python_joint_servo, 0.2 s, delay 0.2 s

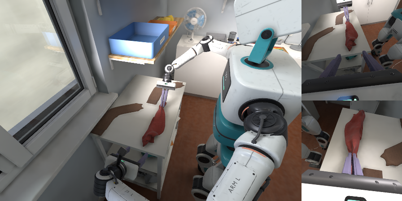R joints 80 55 -110 91 -51 46 -82, 450 -171 817, -3 64 -77, 100 4 0, 5. L joints 63 66 -81 80 -44 70 -95, 455 261 889, -3 -78 -62, -100 3 1, 84. Torso joints 378. Base. Camera 254 578 1545, 27 -70 -66, -94 -34 -2
right.servo_j([1.390, 0.960, -1.922, 1.586, -0.896, 0.795, -1.435])
right.gripper.move(0.005)
left.servo_j([1.100, 1.150, -1.407, 1.399, -0.761, 1.218, -1.665])
left.gripper.move(0.084)
torso.move(0.378)
base.move(0.000, 0.000, 0.000)

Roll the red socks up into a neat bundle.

right.servo_j([1.466, 0.934, -1.985, 1.620, -1.013, 0.788, -1.294])
right.gripper.move(0.003)
